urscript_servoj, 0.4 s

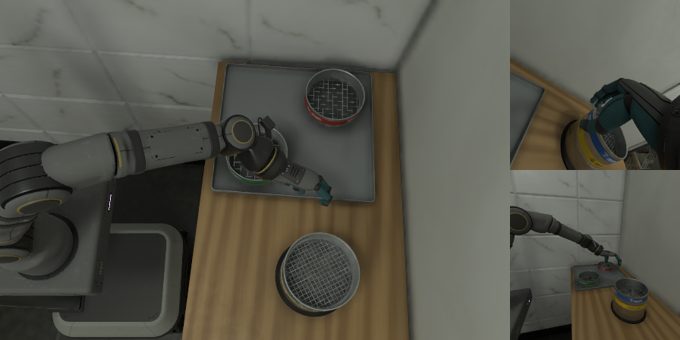R joints -9 31 13 86 104 -44 -86, 644 84 176, 31 -16 -94, 84 -42 35, 35, tips 13 16 104, 17 63 105, 3 63 105. Torso joints 530. Camera 531 -152 943, 0 35 -94, 100 0 0
servoj([-0.1529, 0.5400, 0.2310, 1.4930, 1.8115, -0.7662, -1.5002])
rq_move(145)
set_thumb([0.013, 0.016, 0.104])
set_index([0.017, 0.063, 0.105])
set_middle([0.003, 0.063, 0.105])
set_torso([0.530])

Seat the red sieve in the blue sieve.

servoj([-0.2114, 0.7072, 0.3194, 1.3079, 1.7664, -0.6083, -1.6665])
